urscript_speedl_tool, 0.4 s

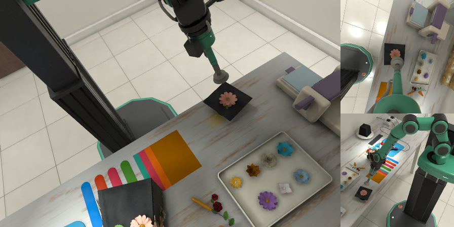R 64 462 390, 31 95 -7, 75 -29 -60, 40. Camera 617, -14 84 52, 99 17 0

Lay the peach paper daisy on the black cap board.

halt
